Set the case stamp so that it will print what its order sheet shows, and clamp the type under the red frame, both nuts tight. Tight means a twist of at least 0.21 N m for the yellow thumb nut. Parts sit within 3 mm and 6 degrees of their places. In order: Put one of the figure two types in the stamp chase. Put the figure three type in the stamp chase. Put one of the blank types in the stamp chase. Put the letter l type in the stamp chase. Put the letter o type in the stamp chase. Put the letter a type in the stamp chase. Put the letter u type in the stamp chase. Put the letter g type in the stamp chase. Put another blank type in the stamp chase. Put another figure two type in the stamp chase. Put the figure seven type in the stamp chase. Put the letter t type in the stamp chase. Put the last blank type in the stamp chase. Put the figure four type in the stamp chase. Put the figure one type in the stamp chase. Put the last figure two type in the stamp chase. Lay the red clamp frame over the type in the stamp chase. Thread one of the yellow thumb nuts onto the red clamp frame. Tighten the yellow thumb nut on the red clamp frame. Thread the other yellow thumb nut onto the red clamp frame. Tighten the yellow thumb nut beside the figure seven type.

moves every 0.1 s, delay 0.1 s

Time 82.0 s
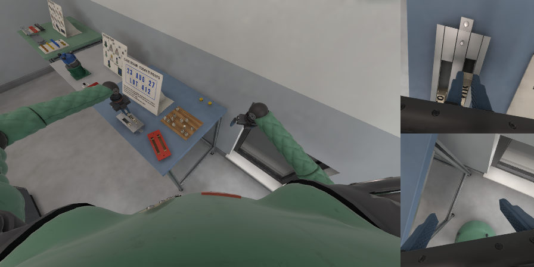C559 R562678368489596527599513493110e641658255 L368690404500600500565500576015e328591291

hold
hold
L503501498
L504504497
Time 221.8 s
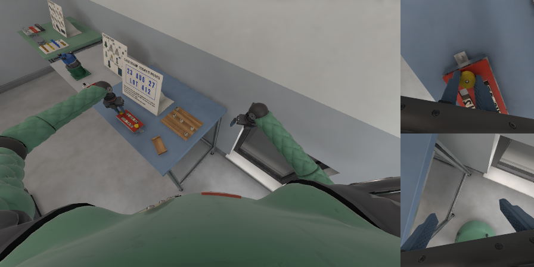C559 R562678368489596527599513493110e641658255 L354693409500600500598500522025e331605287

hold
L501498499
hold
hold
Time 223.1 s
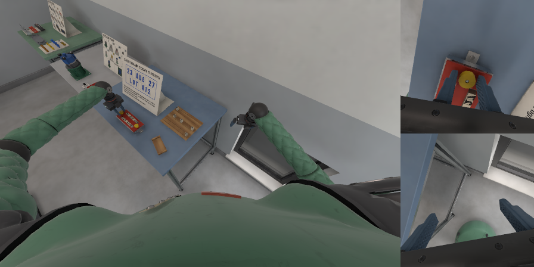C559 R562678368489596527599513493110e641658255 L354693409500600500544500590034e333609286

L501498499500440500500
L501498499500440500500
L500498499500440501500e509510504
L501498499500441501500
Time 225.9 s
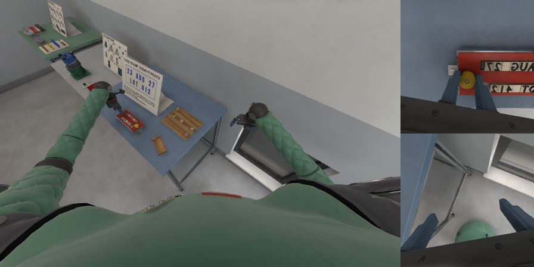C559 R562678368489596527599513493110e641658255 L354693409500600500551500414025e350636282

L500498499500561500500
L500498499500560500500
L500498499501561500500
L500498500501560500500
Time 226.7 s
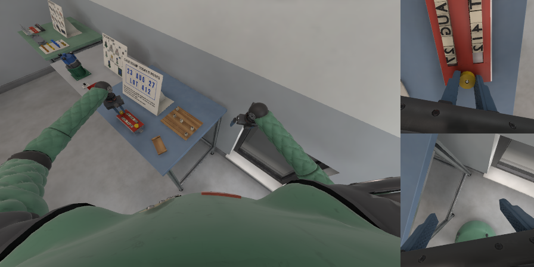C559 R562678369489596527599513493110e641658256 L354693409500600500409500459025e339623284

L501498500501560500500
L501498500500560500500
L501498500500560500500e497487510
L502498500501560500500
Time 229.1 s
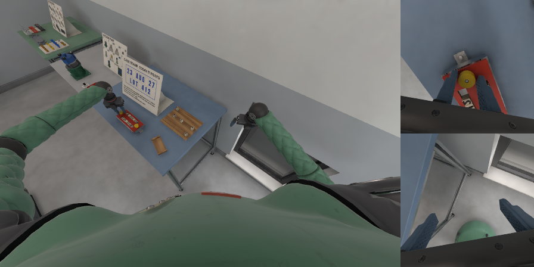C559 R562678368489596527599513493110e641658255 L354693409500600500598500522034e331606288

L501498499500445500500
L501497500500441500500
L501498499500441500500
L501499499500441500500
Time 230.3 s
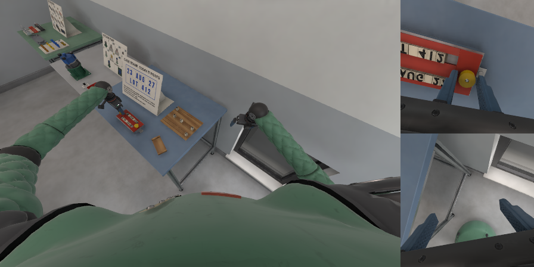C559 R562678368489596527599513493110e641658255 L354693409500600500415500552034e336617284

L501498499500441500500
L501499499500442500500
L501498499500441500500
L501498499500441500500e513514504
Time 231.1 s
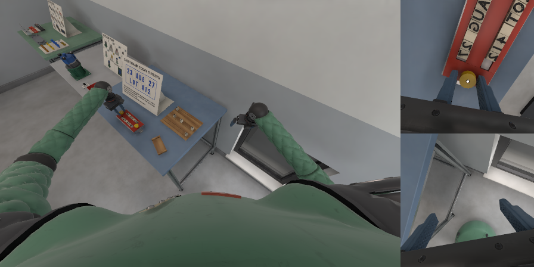C559 R562678368489596527599513493110e641658255 L354693409501600500457500409034e343628282

L501499499500442501500
L501498499500442501500
L502499499500440500500
L501498499500442500482e519517506
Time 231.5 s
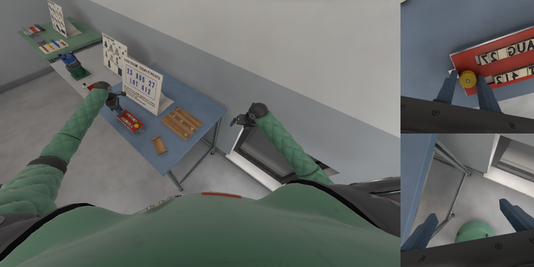C559 R562678368489596527599513493110e641658255 L354693409500600500540500409034e348635282

L501498499500457500500
L500498499500480501500
hold
hold
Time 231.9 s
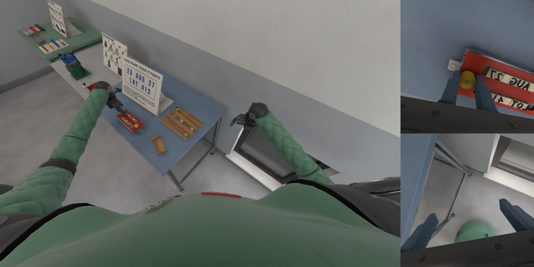C559 R562678368489596527599513493110e641658255 L354693409500600500584500446026e353639282

L501498499501517500500
L501498499501540500500
L501498499500556500500
L501498499500560500500e486479507
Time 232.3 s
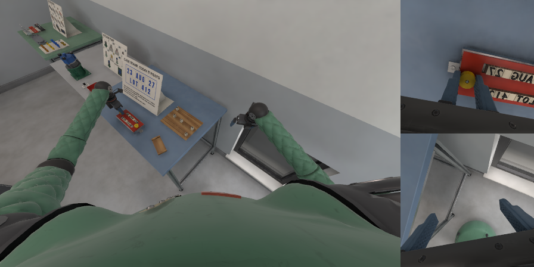C559 R562678368489596527599513493110e641658255 L354693409500600500569500428025e351638282

L501498499500560500500
L500498499500559500500
L500498499500560500500
L500498499500558500500
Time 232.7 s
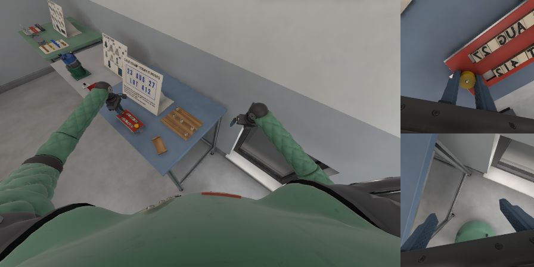C559 R562678369489596527599513493110e641658255 L354693409500600500490500400025e345630283

L501498500500559501500e492483509
L501498500500559501500
L501498500500559500500
L501498500500560500500
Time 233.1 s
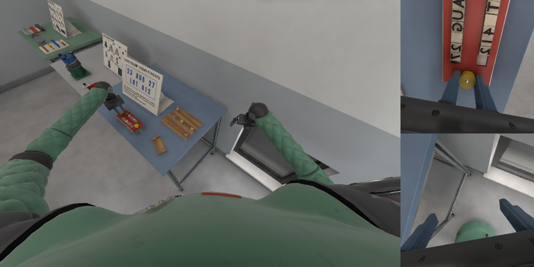C559 R562678369489596527599513493110e641658255 L354693409500600500420500440025e340623284

L501498500501560500500
L501498500501561500500
L501498500500560500500
L501498500500560500500
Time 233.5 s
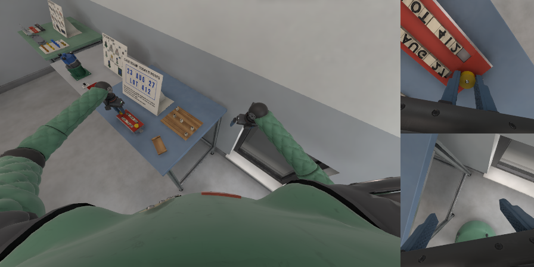C559 R562678369489596527599513493110e641658255 L354693409500600500402500521025e337618284

L501498500500558500500e498488509
L502498500500559500500
L502498500500560500500
L502498500500560500500
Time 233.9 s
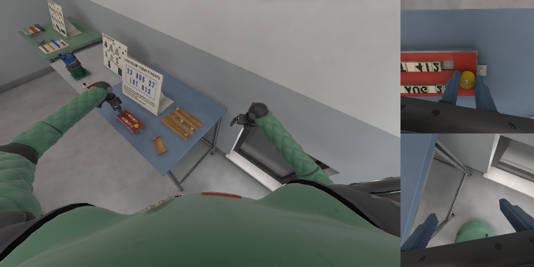C559 R562678369489596527599513493110e641658255 L354693409500600500450500587025e334613286

L502498499500559500500
L502498499500559500500
L502498499500559500500e500490508
L502498499500559500500
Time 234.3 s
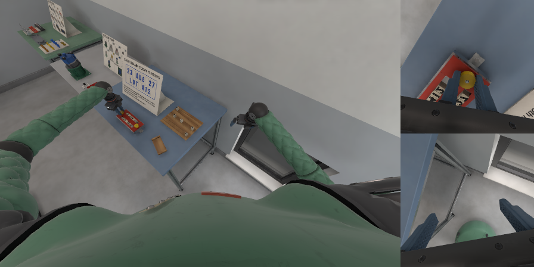C559 R562678368489596527599513493110e641658255 L354693409500600500533500594025e333609287

L502498499500560500500
L502498499500559500500
L502498499500543500500
L501498499500520500500
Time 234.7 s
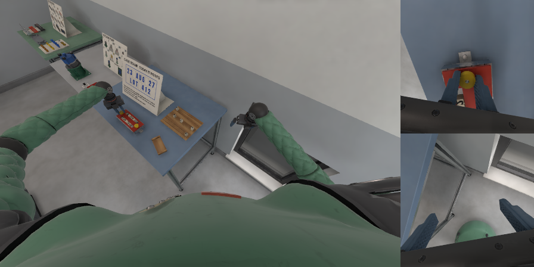C559 R562678368489596527599513493110e641658255 L354693409500600500592500539025e332605288

hold
hold
L501498499500500500515
L501498499500500500509
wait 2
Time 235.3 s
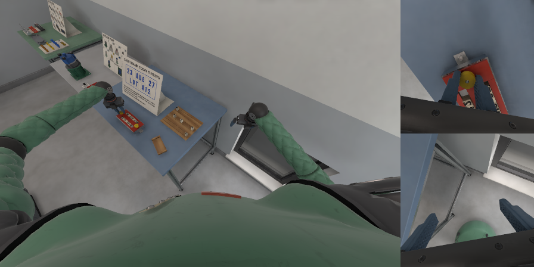C559 R562678368489596527599513493110e641658255 L354693409500600500598500521025e331605288

hold
hold
L501497499500499500500
L501497499500483500500
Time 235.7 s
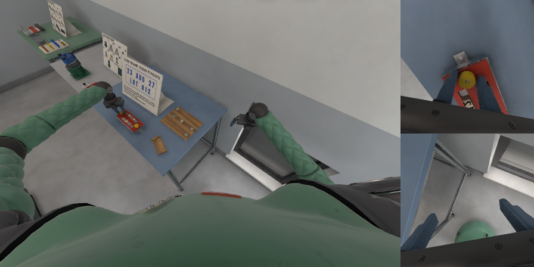C559 R562678368489596527599513493110e641658255 L354693409500600500598500522034e331605288

L501498499500462500500
L501499498500447500500
L501498499501444500500e507509504
L501498499501442500500
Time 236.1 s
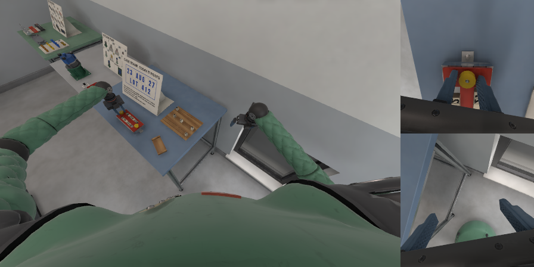C559 R562678368489596527599513493110e641658255 L354693409500600500572500570034e332607287

L501498499500443500500
L502499499499444500500
L502498500500443500500
L501499499500442500500e508510504
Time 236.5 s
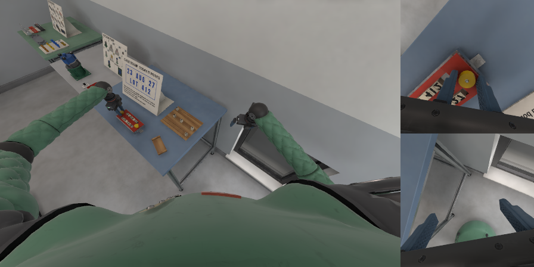C559 R562678368489596527599513493110e641658255 L354693409500600500499500600034e333611286

L500497499500441500500
L500497499500440500500
L501499498500441500500
L501498499500439500500
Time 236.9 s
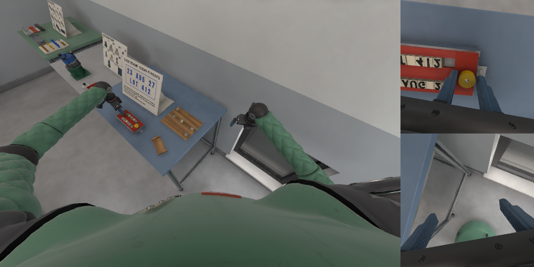C559 R562678368489596527599513493110e641658255 L354693409500600500424500566034e335614285

L502498499500440500500
L502498500500439500500e511512505
L501499499500440500500
L501498499500440500500
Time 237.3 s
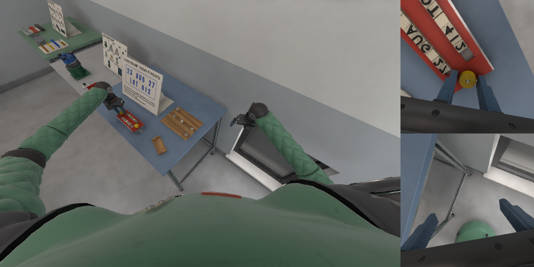C559 R562678368489596527599513493110e641658255 L354693409500600500401500486034e338620284

L501498499500440500500
L501498499500439500500
L500498499500440500500
L502499498500440500500e515516504
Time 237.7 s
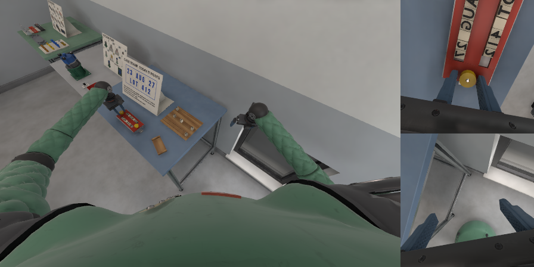C559 R562678368489596527599513493110e641658255 L354693409500600500446500416034e341625283

L501498499500441500500
L501498499500448500482
L501499499500471500500
hold
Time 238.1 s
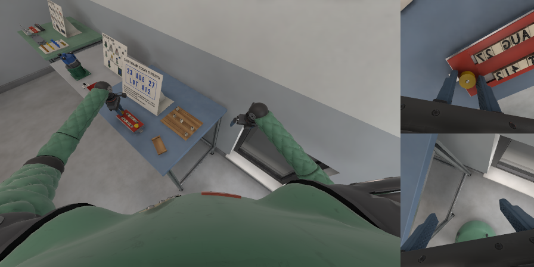C559 R562678368489596527599513493110e641658255 L354693409500600500519500402031e346632282

hold
L501499499500509501500
L501499499500531501500e495489508
L501499499500550500500
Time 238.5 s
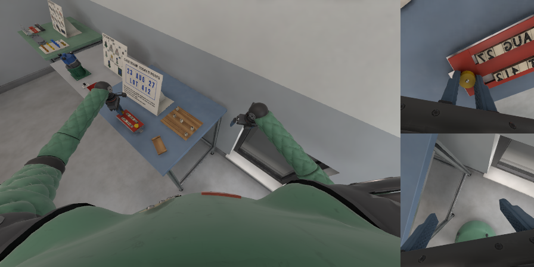C559 R562678368489596527599513493110e641658255 L354693409500600500514500401025e346632282

L501499499500559500500
L501499499500560500500
L501499499500560500500
L501499499500560500500
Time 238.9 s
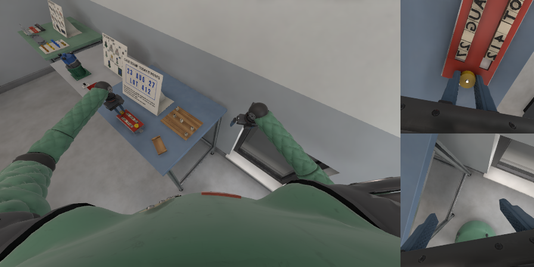C559 R562678369489596527599513493110e641658255 L354693409500600500436500423025e342626283

L501499500500560500500e495485509
L501499500500559500500
L501499500500560500500
L501499500500560500500
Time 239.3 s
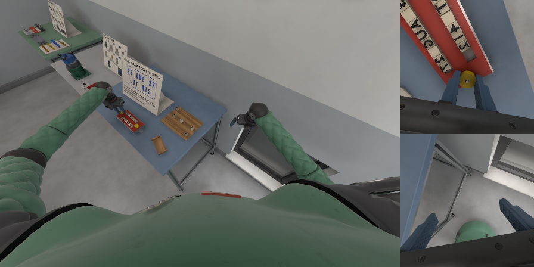C559 R562678369489596527599513493110e641658256 L354693409500600500400500498025e338620284

L501499500500559500500
L501499500500559500500
L501499500501559500500e498489509
L501499500501560500500
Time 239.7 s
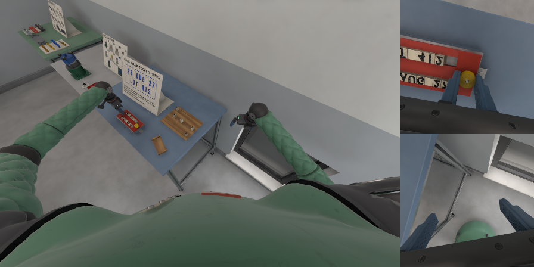C559 R562678369489596527599513493110e641658256 L354693409500600500431500573025e336615285

L501499500500557500500
L501499499500551500500
L502499500501547500500
L502499499501545500500
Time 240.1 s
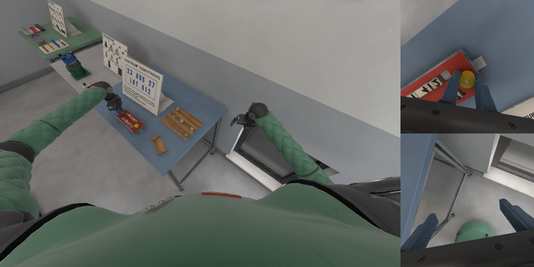C559 R562678369489596527599513493110e641658255 L354693409500600500502500600025e334611287

L502499499501545500500
L502499499501545500500
L501499499500547500500e502493509
L501498500500546500500
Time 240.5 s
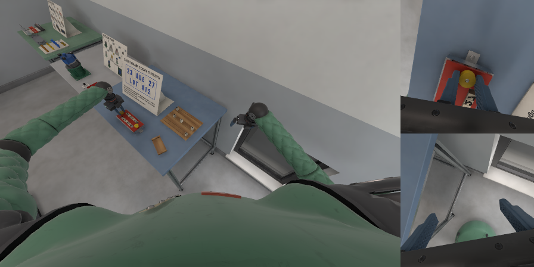C559 R562678368489596527599513493110e641658255 L354693409500600500561500580028e332608287

L501498500500545500500
L501498500501546500500
L501497499501534500500
L501497498500517500500
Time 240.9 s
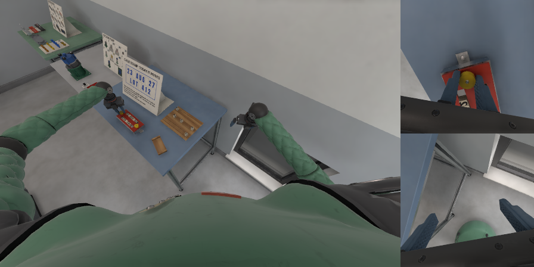C559 R562678368489596527599513493110e641658255 L354694409500600500596500528027e332606288

L501497499
hold
L501497499500500500515
L501497499500500500508
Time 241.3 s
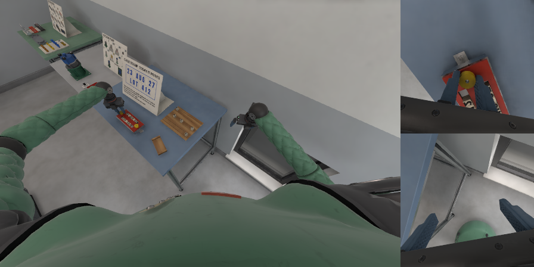C559 R562678368489596527599513493110e641658255 L354694409500600500598500521026e331605288

hold
hold
hold
L501494499
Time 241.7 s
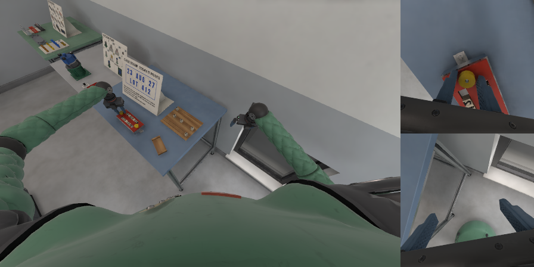C559 R562678368489596527599513493110e641658255 L354694409500600500598500521034e331605288

L501487499500500500540
L500477500500494500540
L499469500500485500540
L495461501500473500531
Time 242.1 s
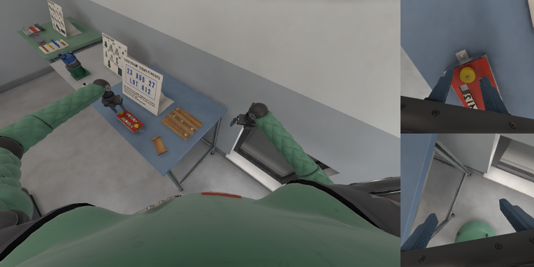C559 R562678368489596527599513493110e641658255 L354688409500600500597500526059e330604287

L488455503500461500500e496488504
L479453506500452500500e497487506
L472454508500449500500
L471458508500451500500
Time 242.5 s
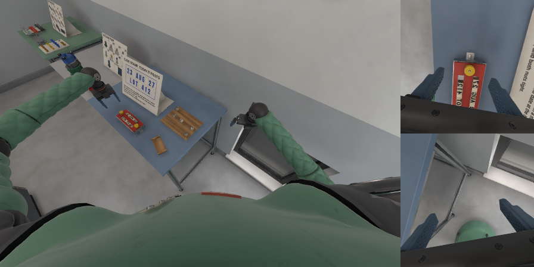C559 R562678368489596527599513493110e641658255 L347670411500600500567500574080e327598286

L475465507500458500500
L480472506500468500500
L487480504500481500500
L494489501500491501500
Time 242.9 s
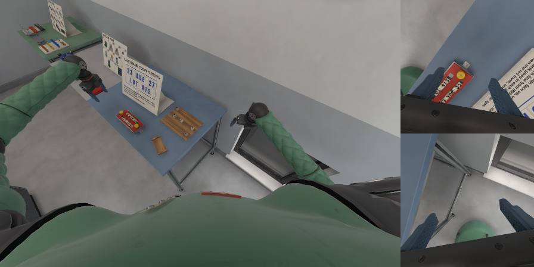C559 R563678368489596527599513493110e641658255 L337657414501600501519499598080e326594287

hold
hold
L501498498500500500500
hold
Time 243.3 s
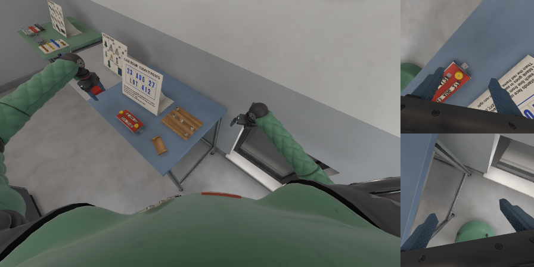C559 R563678368489596527599513493110e641658255 L336656414500600501514500599080e326593287

hold
hold
hold
hold
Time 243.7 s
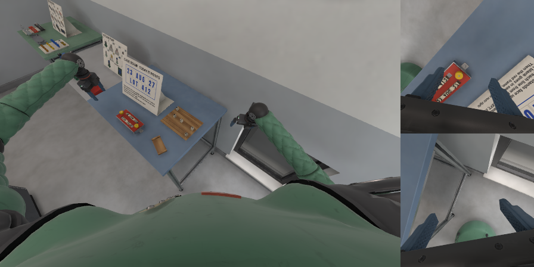C559 R563678368489596527599513493110e641658255 L336656414500600500514500599080e326593287

hold
hold
hold
hold
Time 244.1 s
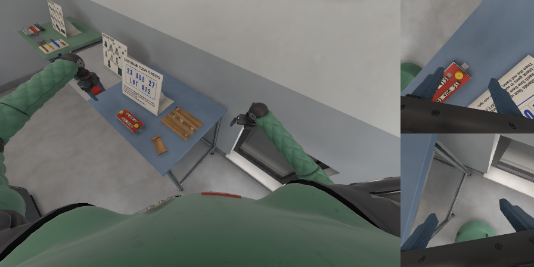C559 R563678368489596527599513493110e641658255 L336656414500600500514500599080e326593287

done
